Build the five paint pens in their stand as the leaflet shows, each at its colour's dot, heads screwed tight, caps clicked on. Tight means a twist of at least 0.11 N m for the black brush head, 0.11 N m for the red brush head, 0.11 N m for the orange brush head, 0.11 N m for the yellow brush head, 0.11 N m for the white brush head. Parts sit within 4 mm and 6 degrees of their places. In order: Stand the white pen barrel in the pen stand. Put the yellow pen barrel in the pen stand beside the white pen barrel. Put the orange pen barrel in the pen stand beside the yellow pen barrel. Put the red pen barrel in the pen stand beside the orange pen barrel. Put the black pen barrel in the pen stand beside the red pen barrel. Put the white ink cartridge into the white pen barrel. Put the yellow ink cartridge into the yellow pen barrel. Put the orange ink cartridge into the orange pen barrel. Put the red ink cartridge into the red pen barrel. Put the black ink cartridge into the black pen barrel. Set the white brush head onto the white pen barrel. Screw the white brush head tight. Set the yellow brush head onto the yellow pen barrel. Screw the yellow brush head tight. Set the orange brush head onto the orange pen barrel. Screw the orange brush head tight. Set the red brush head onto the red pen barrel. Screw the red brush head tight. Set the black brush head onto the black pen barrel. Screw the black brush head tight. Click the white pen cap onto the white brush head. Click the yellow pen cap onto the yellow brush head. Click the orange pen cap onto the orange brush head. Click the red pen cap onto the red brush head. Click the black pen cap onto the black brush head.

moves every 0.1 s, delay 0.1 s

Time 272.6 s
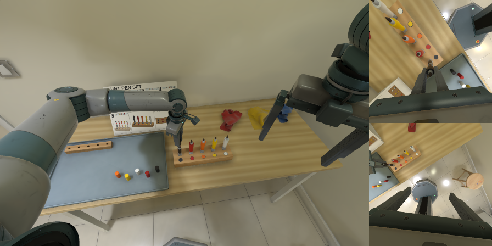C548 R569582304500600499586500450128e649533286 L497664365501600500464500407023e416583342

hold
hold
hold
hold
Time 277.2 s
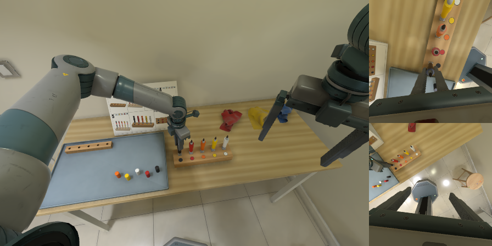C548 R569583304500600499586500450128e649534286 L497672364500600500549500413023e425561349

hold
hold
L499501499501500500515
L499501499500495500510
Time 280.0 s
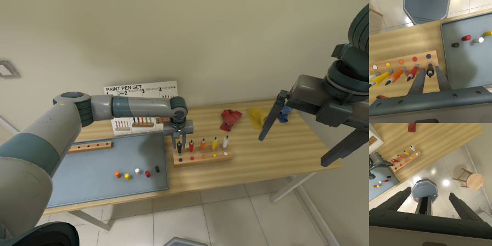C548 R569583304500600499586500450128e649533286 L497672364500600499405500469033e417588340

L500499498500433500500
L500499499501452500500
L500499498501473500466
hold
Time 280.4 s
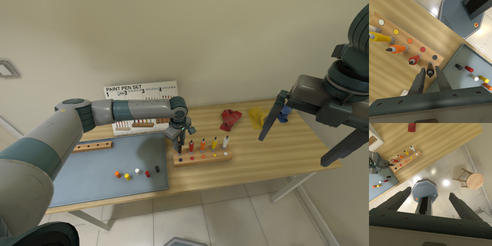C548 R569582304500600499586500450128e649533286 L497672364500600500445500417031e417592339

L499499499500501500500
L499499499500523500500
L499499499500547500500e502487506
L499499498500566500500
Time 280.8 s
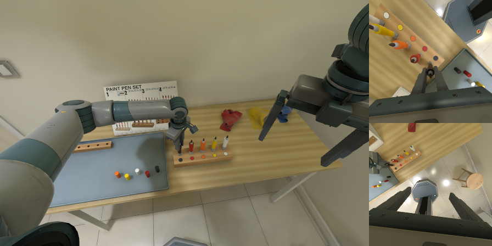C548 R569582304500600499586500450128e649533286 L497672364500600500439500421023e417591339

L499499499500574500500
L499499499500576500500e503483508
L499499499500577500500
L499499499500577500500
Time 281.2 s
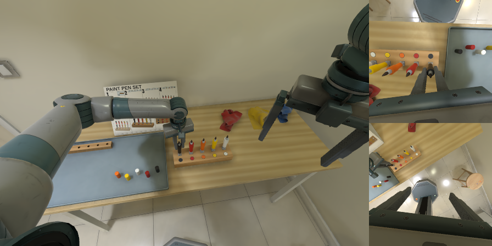C548 R569582304500600499586500450128e649533286 L497672364500600500401500488023e417585342

L499499499500577500500e505484507
L500499499500577500500
L500499499500578500500
L500499498500578500500e507485506
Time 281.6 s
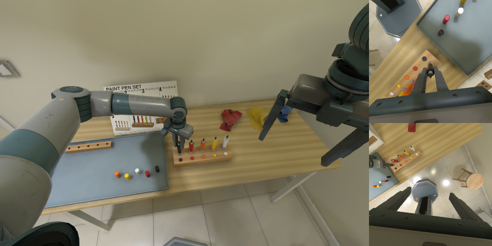C548 R569582304500600499586500450128e649533286 L497672364500600500425500566023e418580343

L500499498500578500500
L500499498500577500500
L499499498500577500500
L499499498500577500500e506487505
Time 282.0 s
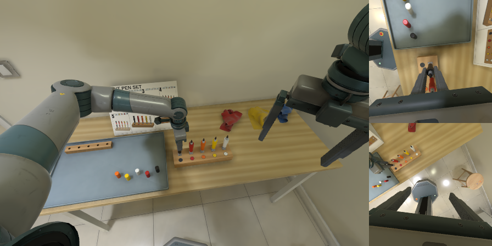C548 R569583304500600499586500450128e649533286 L497672364500600500511500599023e419576345

L499499499500578500500
L499499499500578501500
L499499499500578501500
L499499499500577501500e509487505
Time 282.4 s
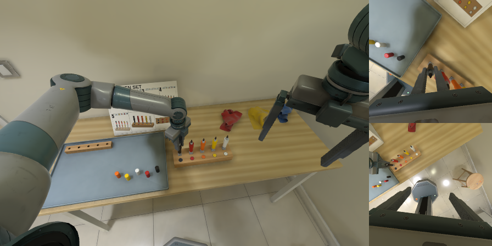C548 R569582304500600499586500450128e649533286 L497672364500600501576500565023e420572346

L499499499499577500500
L499499499499577500500
L499499499500578500500
L499499498500578500500e507491503
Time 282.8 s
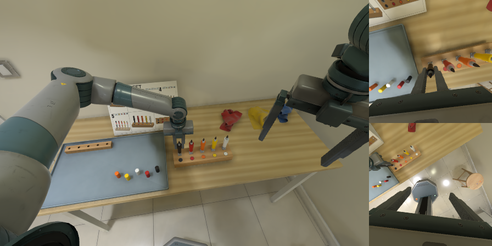C548 R569582304500600499586500450128e649533286 L497672364500600500599500486023e422568347

L499499498500578500500
L500499498500576500500
L500499498500557501500e508492503
L499499498500534500500
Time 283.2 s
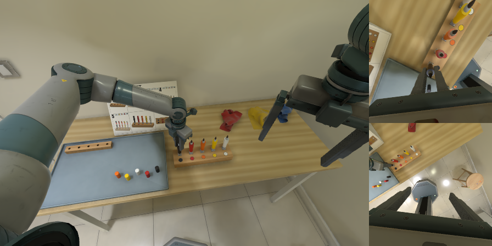C548 R569583304500600499586500450128e649533286 L497673364501600501556500417023e423566348

hold
L499499499
hold
hold
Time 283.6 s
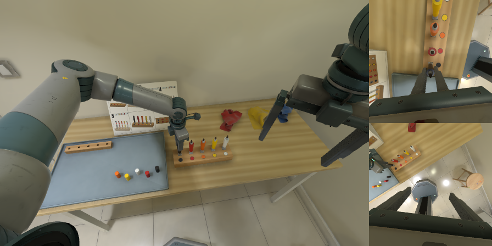C548 R569582304500600499586500450128e649533286 L497672364501600501538500408023e423564348

hold
L499499499500499500514
L499499499500494500510
L499499499500474500500
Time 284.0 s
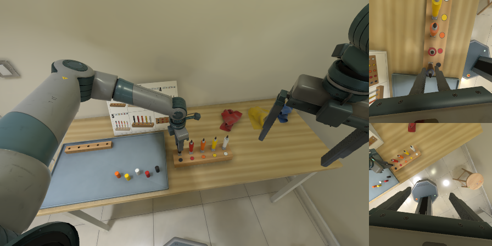C548 R569582304500600499586500450128e649533286 L497672364501600500539500408037e423565348

L499499499500452500500
L499499499500435500500e497508498
L499499499500428500500
L499498500500425500500
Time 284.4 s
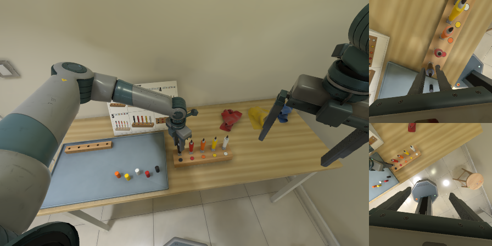C548 R569582304500600499586500450128e649533286 L497672364500600500584500446033e422567348

L499499500500423500500
L500499500500422500500e499511498
L499500499500422500500
L500499499500423500500
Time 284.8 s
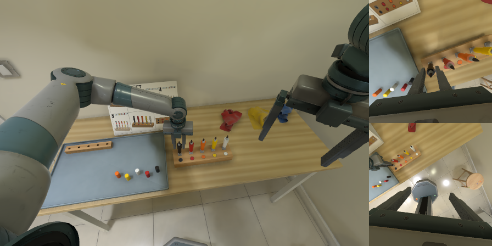C548 R569582304500600499586500450128e649533286 L497672364500600500596500528033e421570347

L499500499500423500500
L499499499500423500500e499512497
L499499499500423500500
L499499498500423500500
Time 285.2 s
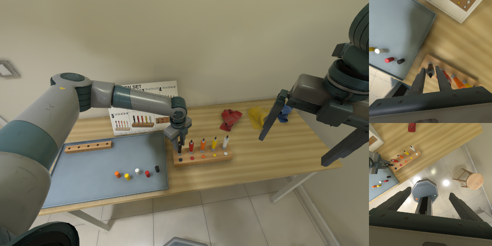C548 R569582304500600500586500450128e649533286 L497672364500600500543500590033e419574346

L500499499500422500500
L500500499500422500500e500514496
L500500499500422500500
L499499499500423500500
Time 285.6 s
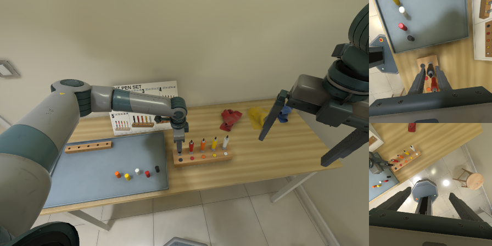C548 R569582304500600499586500450128e649533286 L497672364500600500470500595033e418579344

L499500499500423500500e499515495
L499499499500423500500
L499500499500423500500
L499499499500424500500e500515495
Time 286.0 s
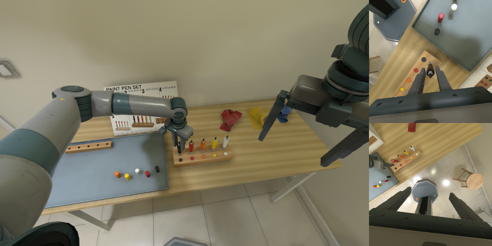C548 R569583304500600499586500450128e649533286 L497672364500600500405500531033e418584342

L499499499500431500500
L499499500500443500500
L500499499500462500500
L500499499500479500466
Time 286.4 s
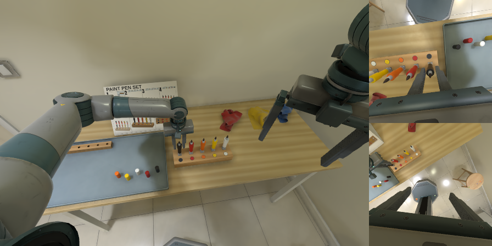C548 R569582304500600499586500450128e649533286 L497672364500600499405500470033e417588341

L500499499500492500500
L500499499500503500500
L500499499500525500500
L500499499500548500500e502488505
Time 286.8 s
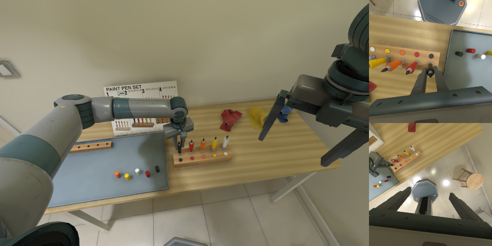C548 R569582304500600499586500450128e649533286 L497672364500600499408500462023e417588341

L500499499500565499500
L499499499500573499500
L499499499500575499500e502484506
L499499498500577500500
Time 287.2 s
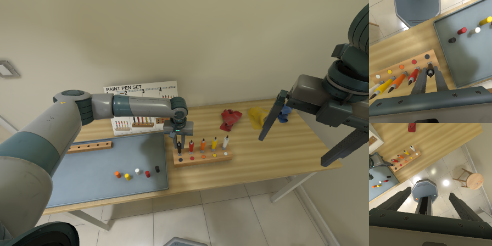C548 R569582304500600499586500450128e649533286 L497672364500600500404500528023e418583342

L499499498500577500500
L499499498500577500500e506485506
L499499498500577500500
L499499498500578500500
